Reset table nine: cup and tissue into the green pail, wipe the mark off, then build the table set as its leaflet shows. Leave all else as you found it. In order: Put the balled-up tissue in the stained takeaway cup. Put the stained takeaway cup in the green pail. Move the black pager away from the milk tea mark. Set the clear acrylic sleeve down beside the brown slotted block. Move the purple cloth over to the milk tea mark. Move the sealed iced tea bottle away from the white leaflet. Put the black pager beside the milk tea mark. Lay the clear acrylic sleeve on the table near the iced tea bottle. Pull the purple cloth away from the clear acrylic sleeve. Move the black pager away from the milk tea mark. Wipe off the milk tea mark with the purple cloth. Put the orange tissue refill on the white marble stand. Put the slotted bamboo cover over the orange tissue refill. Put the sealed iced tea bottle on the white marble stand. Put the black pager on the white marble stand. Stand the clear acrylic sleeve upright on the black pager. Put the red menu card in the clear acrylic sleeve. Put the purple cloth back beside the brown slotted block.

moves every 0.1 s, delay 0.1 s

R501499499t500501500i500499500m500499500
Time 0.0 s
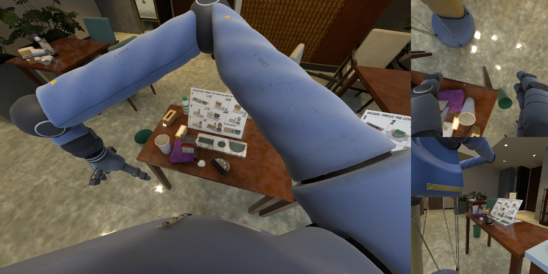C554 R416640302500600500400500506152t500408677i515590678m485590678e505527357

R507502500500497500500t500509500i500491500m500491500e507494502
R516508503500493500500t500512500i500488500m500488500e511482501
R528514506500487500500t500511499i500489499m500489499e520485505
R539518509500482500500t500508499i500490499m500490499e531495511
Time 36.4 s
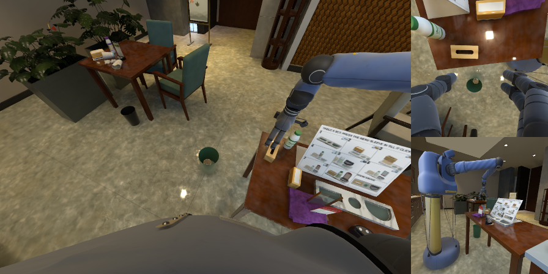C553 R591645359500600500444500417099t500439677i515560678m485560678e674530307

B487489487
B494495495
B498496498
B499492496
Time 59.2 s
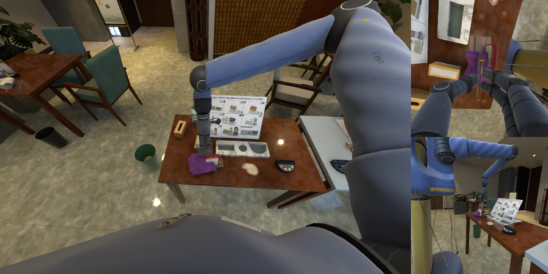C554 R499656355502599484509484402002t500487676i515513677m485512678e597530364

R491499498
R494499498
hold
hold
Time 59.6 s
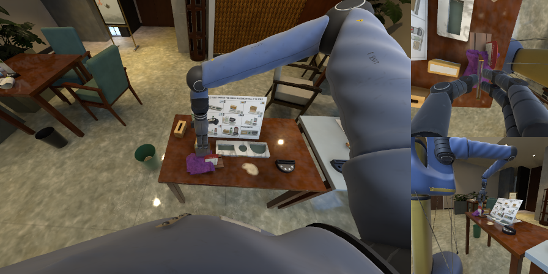C554 R496656354502599484510484402002t500487676i515513677m485512678e594531365

hold
hold
hold
R495498499
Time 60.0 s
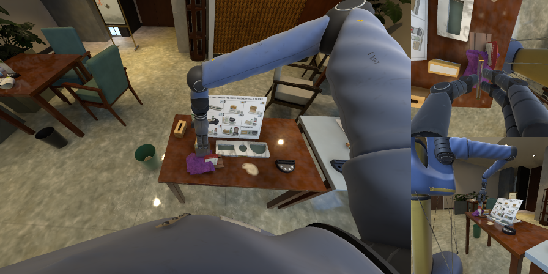C554 R496656354502599484510484402002t500487676i515513677m485512678e594531365

R492497498
R492497498
R492498498
R492498498
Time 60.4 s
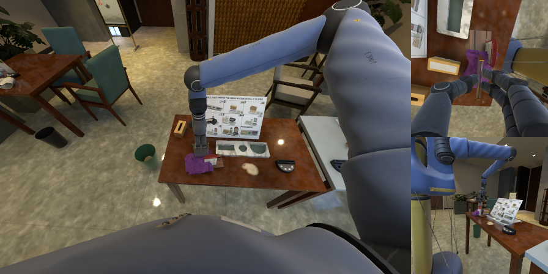C554 R494656354502599484509484402002t500487676i515513677m485512678e592531365

R492498498
R492498498
R491498498
R491497498t500522489i500483492
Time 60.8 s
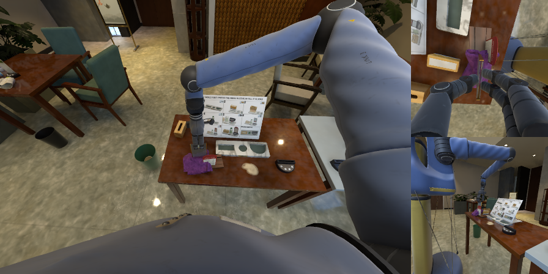C554 R491655354502599484510484402002t500487676i515513677m485512678e589531366

R492497498
R492498498
R492498498
R491498498
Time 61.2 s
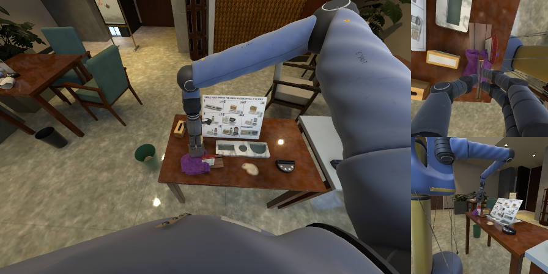C554 R487655353502599484510484402002t500487676i515513677m485512678e587531367

R492497498e495498501
R495498498e497497500
hold
hold
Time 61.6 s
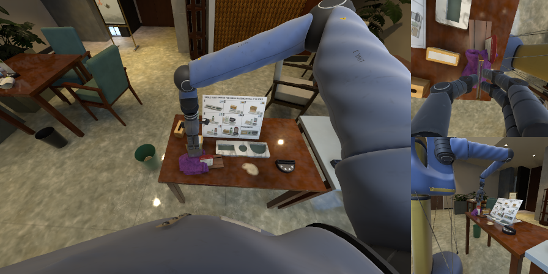C554 R485654353502599484509484402002t500487676i515512677m485512678e584530367

hold
hold
hold
hold
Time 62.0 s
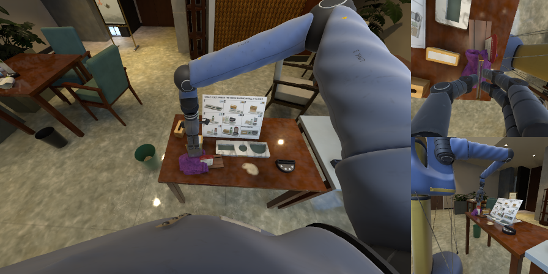C554 R485654353502599484509484402002t500487676i515512677m485512678e584530367

hold
hold
hold
hold
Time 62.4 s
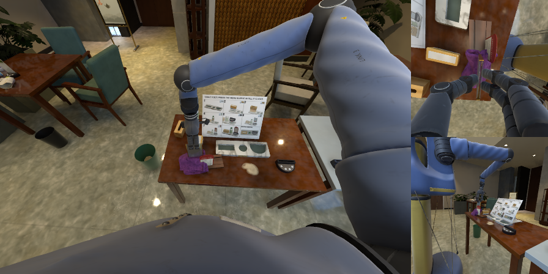C554 R485654353502599484510484402002t500487676i515512677m485512678e584530367

hold
hold
R497498501
R495498504
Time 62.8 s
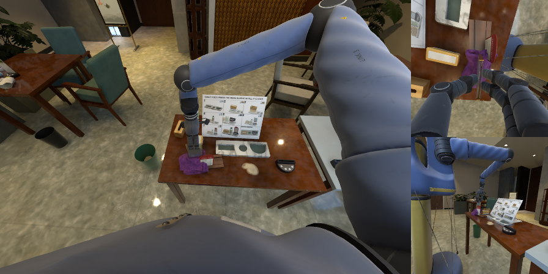C554 R485654353502599484510484402002t500487676i515512677m485512678e584530367

R493499504
R492499502
R492499500
R492498499
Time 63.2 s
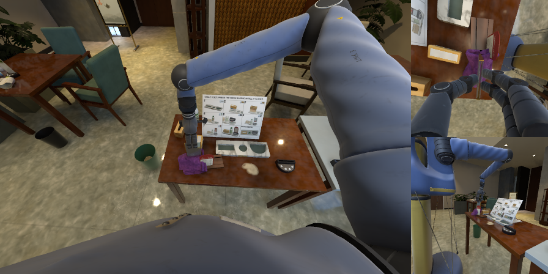C554 R483654354502599484510484402002t500487676i515512677m485512678e582530367

R492498499
R492499499
R492499499
R492499499
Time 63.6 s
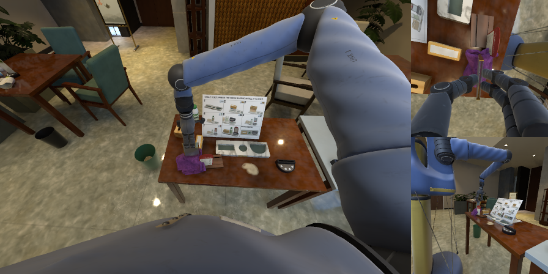C554 R479654354502599484509484402002t500487676i515512677m485512678e579530368

R494499499
hold
hold
hold
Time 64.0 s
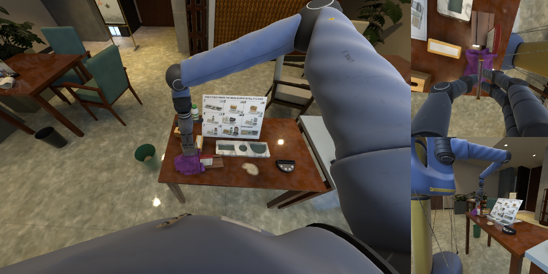C554 R478654354502599484510484402002t500487676i515512677m485512678e577531368

hold
hold
hold
hold
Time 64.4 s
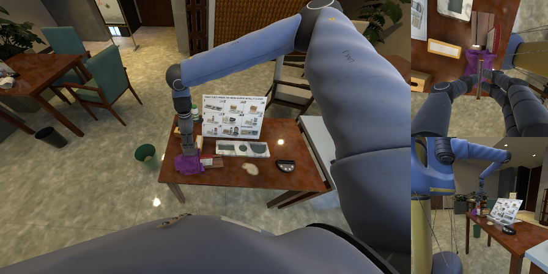C554 R478654354502599484509484402002t500487676i515512677m485512678e577531368

hold
hold
hold
hold
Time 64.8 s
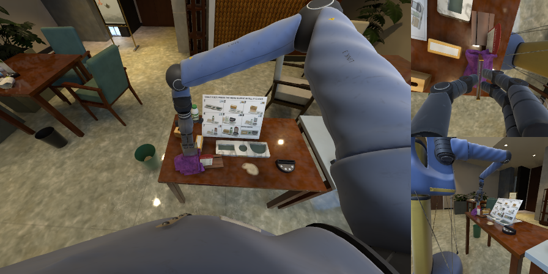C554 R478654354502599484509484402002t500487676i515512677m485512678e577531368

R496499500
R494499500
R492498500
R492498500
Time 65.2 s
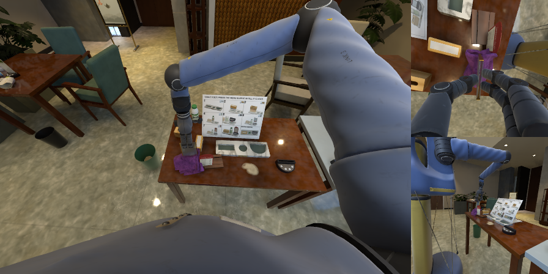C554 R476654355502599484509484402002t500487676i515512677m485512678e576531368

R493499499
R493499499
R493499499
R492499499
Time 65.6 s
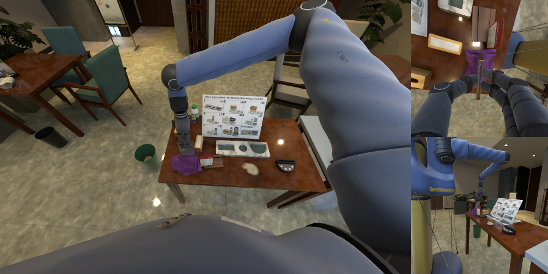C554 R474654355502599484509484402002t500487676i515512677m485512678e573531369

R492499500
R493498500
hold
hold
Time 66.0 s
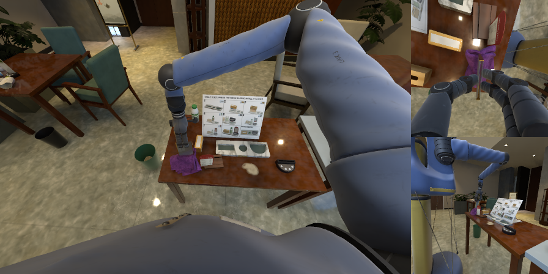C554 R471654355502599484509484402002t500487676i515512677m485512678e571532369

R499499499
hold
hold
hold
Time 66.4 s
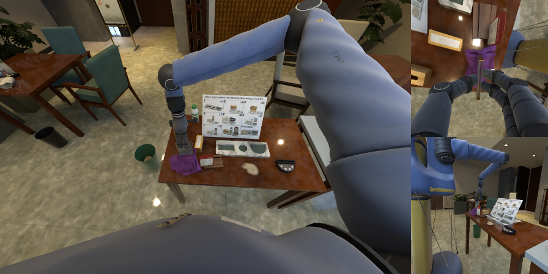C554 R471654355502599484509484402002t500487676i515512677m485512678e570532369

hold
hold
hold
R498489499501500501500
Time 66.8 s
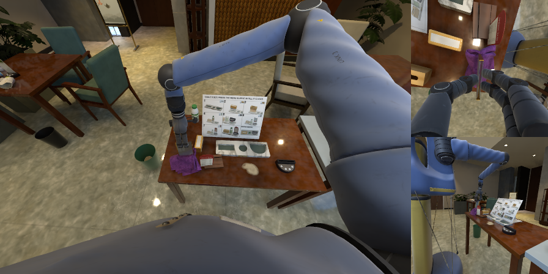C554 R471654355502599484509484402002t500487676i515512677m485512678e570532369

R498479499502501501500
R498474499502501501500e505481497
R498475500502501501500e501471495
R498474502502501500500e499463493
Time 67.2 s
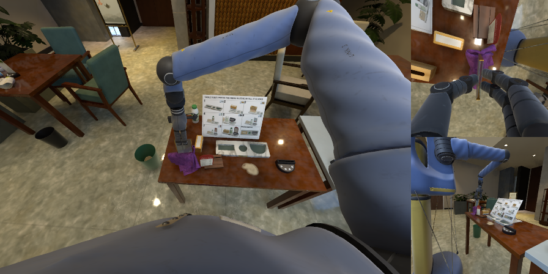C554 R470646355500599487509487401002t500487676i515512677m485512678e572527368

R499474504502501500500e501469493
R499471508502502500500e506477494
R500469510502502500500e508480494
R501468512502502500500e507479493
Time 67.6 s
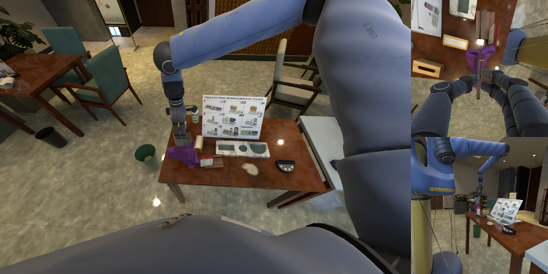C554 R471635358499599490506490401002t500487676i515512677m485512678e573513365

R501469513502503500500
R500474511502502500500
R500480509502501500500
R499488505
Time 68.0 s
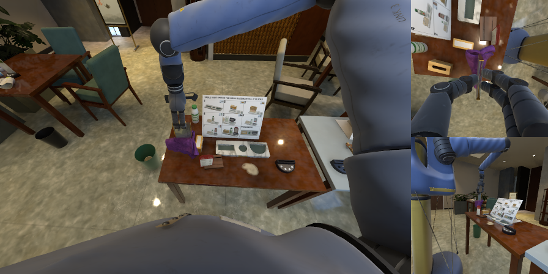C554 R471623363499600493504493400002t500487676i515512677m485512678e575504362

hold
R499499499
hold
hold
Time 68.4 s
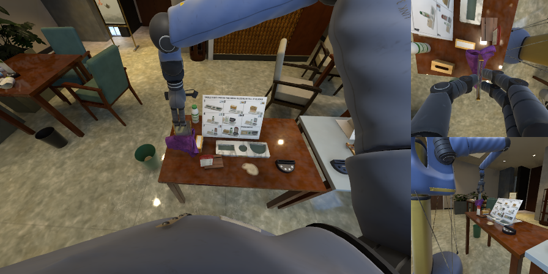C554 R471621364499600494503494400002t500487676i515512677m485512678e576503361

hold
hold
hold
hold
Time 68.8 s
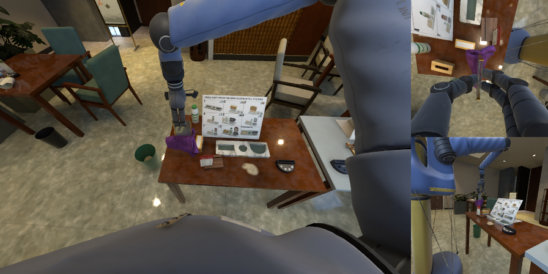C554 R471621364499600494503494400002t500487676i515512677m485512678e576503361

hold
hold
hold
hold
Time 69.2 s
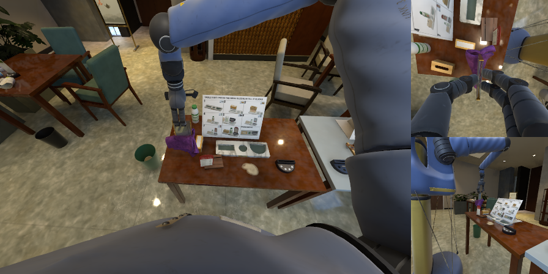C554 R471621364499600494503494400002t500487676i515512677m485512678e576503361

hold
hold
hold
hold
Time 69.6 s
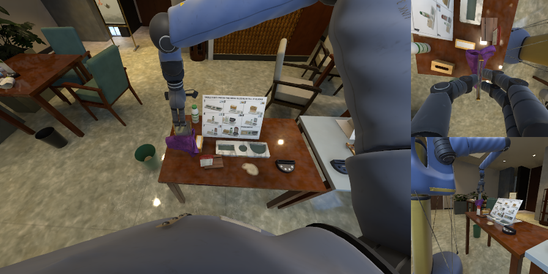C554 R471621364499600494503494400002t500487676i515512677m485512678e576503361

hold
hold
hold
hold
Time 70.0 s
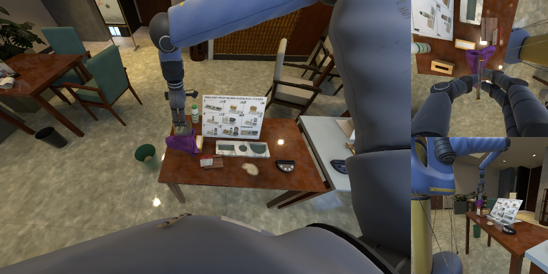C554 R471621364499600494503494400002t500487676i515512677m485512678e576503361

R507493505501502500500
R515488511502503500500
R524486512502504499500e521485491
R530487511502504499500e521473485
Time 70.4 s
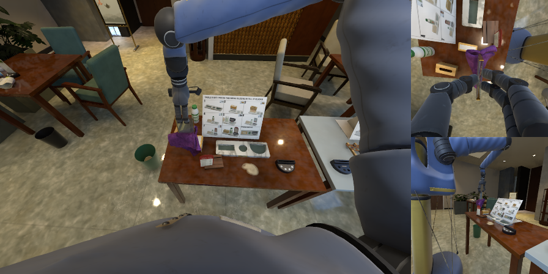C554 R475619367498600495501495400002t500487676i515512677m485512678e580501360

R535490508e529477485
R540494503e537491488
R544498501e541499488
R545501499e543501487
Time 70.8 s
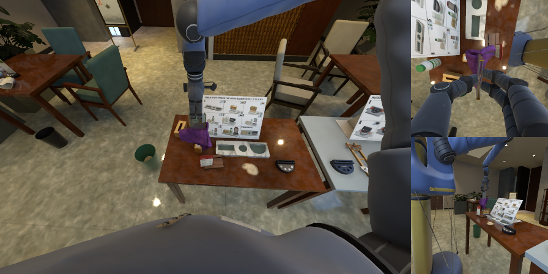C554 R493616371499600497497497400002t500487676i515512677m485512678e592493354

R544500498e541502486
R544499498e541502485
R544499497e540503484
R544500497e540503482
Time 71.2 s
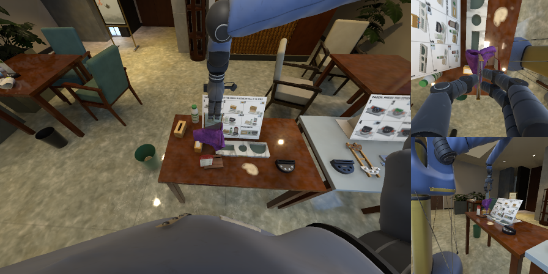C554 R513616371498600497497497400002t500487676i515512677m485512678e610493348

R544501495e540503480
R543501493e539504479
R542503488e539506478
R539505483e537507478
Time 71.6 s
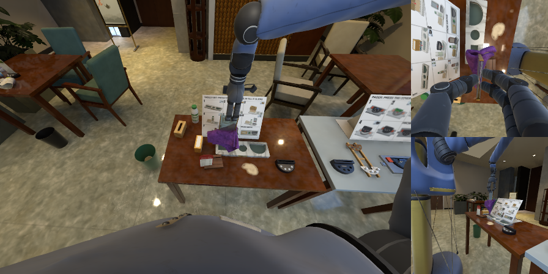C554 R530617369498600497497497400002t500487676i515512677m485512678e628494339

R532505478e534506479
R526506474
R520507471
R515507469
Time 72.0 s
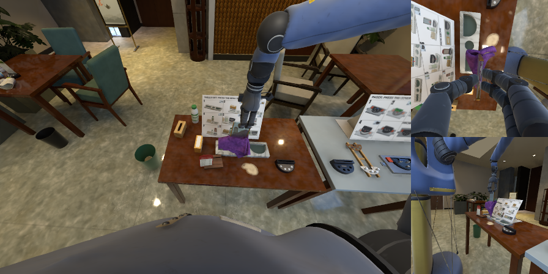C554 R547621359499600497497497400002t500487676i515512677m485512678e642497330

R511508466
R508509465e516506489
R506509464e512506491
R505509464e512508492
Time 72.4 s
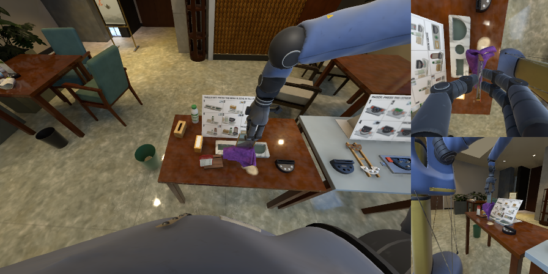C554 R552625345499600498497498400002t500487676i515512677m485512678e650500325

R505511465e513512493
R503512468e509506495
R495511478499498501500i500482492m500481492e489478499
R490507488498497501500e468448500
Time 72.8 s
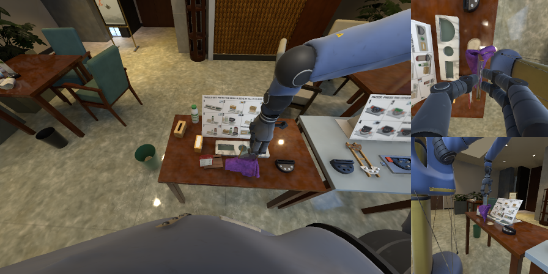C554 R554631331499600497498497400002t500487676i515512677m485512678e653502323

R492504495e457434497
R501501498500501499500e456432489
R511497501501503499500e459436482
R511496501e476460484
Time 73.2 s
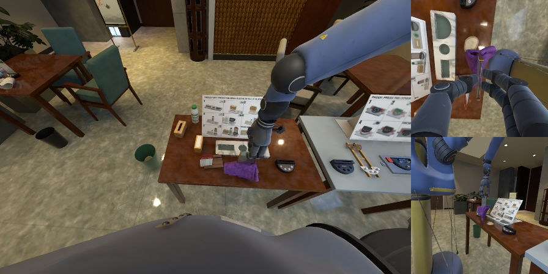C554 R553633329500600496499496400002t500487676i515512677m485512679e634475323

R505499499e495489494
R502503497499500500500e503503501
R500503498e503505503
R498503497499500500500
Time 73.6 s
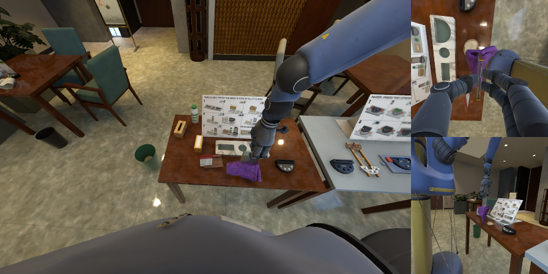C554 R556634329499600496497496400002t500487676i515512677m485512679e627466320

R499509497500500500500
R501516498502500500500e510522512
R502520501e517532514
R503521504e523538512
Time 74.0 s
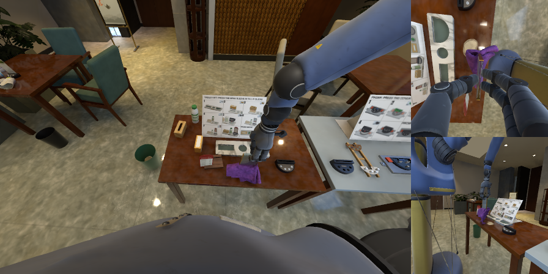C554 R557640328499600497498497400002t500487676i515512677m485512679e628471324

R504519507e526540509
R504515508e526538506
R504514508e525537503
R504514509e523537502
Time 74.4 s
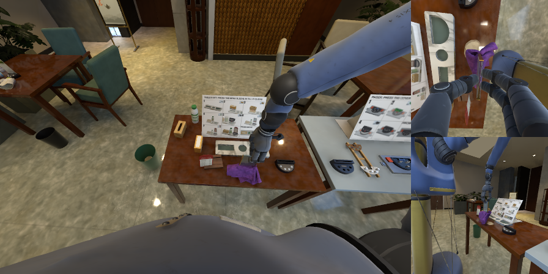C554 R558648332499600497498497400002t500487676i515512677m485512679e637487328

R505513510e523537500
R505513511e522536499
R505514510e521536498
R505513510e522536496
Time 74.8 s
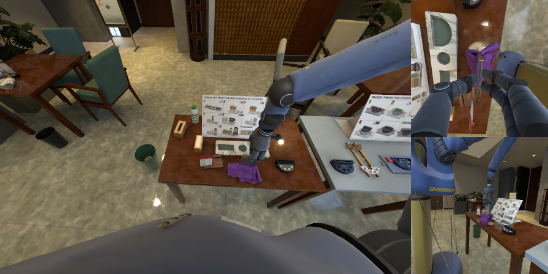C554 R561655337499600497498497400002t500487676i515512677m485512679e646502329

R505513510e519535496
R505514510e517535496
R505514510e517535495
R505513510e516534494
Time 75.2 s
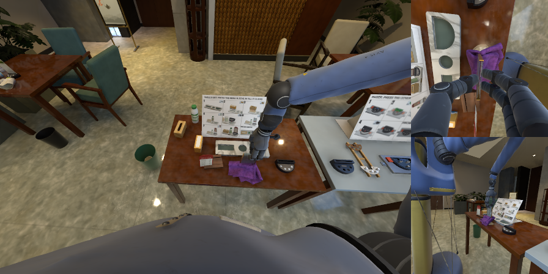C554 R564661342499600497497497400002t500487676i515512677m485512679e654517328

R505512509e513532494
R504511509e511524495
R502507506
hold
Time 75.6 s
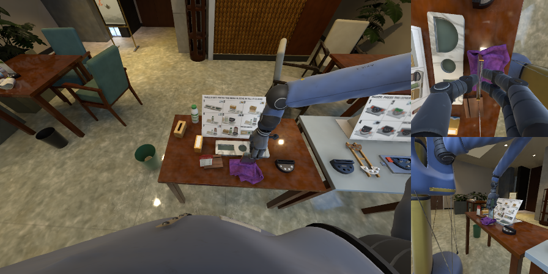C554 R566667346499600497497497400002t500487676i515512677m485512679e658529327

hold
hold
hold
hold
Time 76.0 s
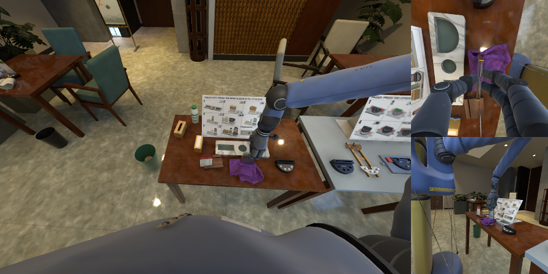C554 R566667347499600497497497400002t500487676i515512677m485512679e659530327

hold
hold
hold
hold
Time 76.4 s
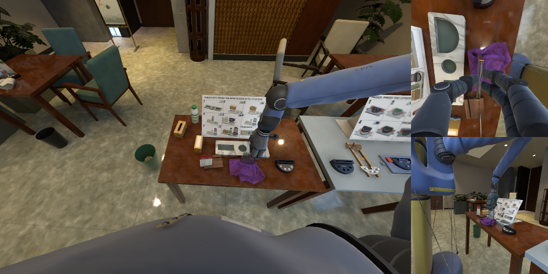C554 R566667347499600497497497400002t500487676i515512677m485512679e659530327

hold
hold
hold
hold
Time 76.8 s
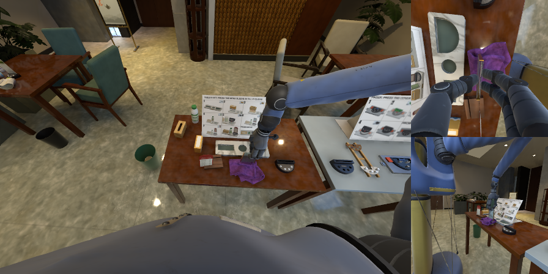C554 R566667347499600497497497400002t500487676i515512677m485512679e659530327

R502500499e505507495
R505501499e510513491
R507501498e512514489
R508501498e511513489
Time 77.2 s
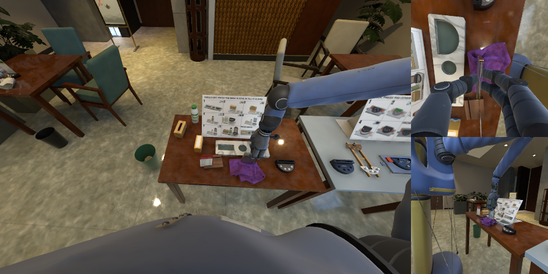C554 R568667347499600497497497400002t500487676i515512677m485512678e661532325

R508501498e511509489
R508501498
R508500499
R508500499
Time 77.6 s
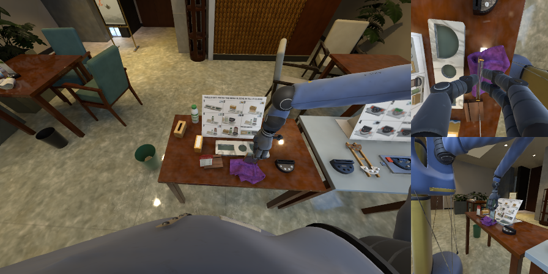C554 R571668346498600497497497400002t500487676i515513678m485512678e665535321

R508500498
R509500498
R509500498
R507500498
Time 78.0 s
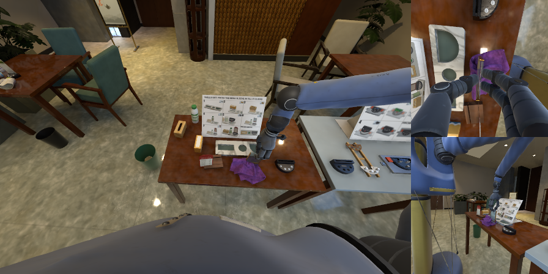C554 R576668346498600497497497400002t500487676i515513678m485512678e668535317

R504500499t500521490i500481491
hold
hold
hold
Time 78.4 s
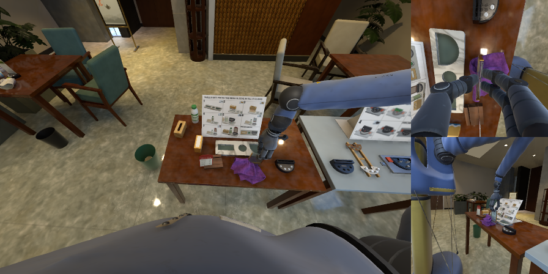C554 R577668346499600497497497400002t500487676i515513677m485512678e669536315

hold
hold
hold
hold
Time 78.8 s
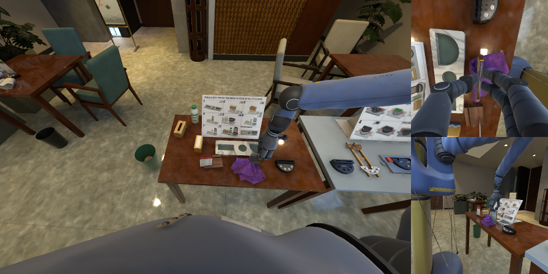C554 R577668346499600497497497400002t500487676i515512677m485512678e669536316

R503500498
R507500498
R509500498
R509500498
